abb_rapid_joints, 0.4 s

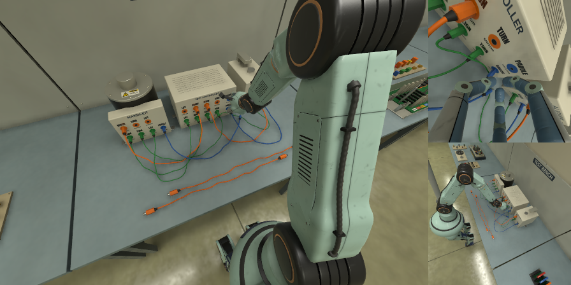R joints 15 23 120 -28 -17 81, 564 -129 120, 70 -7 -71, 27 -89 36, 14, tips 0 -15 146, 13 7 146, -12 7 146. Torso joints 280. Base. Head -22 55. Camera 39 183 670, 53 -21 -82, -38 -93 0
MoveAbsJ [15.3,23.1,119.9,-27.7,-17.1,81.1], vmax, fine, tool0;
g_MoveTo 13.6;
Set_thumb [0.0,-15.4,146.3];
Set_index [12.7,7.2,146.2];
Set_middle [-12.3,7.3,146.1];
Set_torso [280.0];
Set_base [0.0,0.0,0.0];
Set_head [-22.1,55.1];

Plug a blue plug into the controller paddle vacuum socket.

MoveAbsJ [12.2,22.6,129.6,0.8,-22.9,62.2], vmax, fine, tool0;
g_MoveTo 21.7;
Set_thumb [0.0,-18.1,146.3];
Set_index [15.7,8.9,146.3];
Set_middle [-15.5,9.3,146.2];
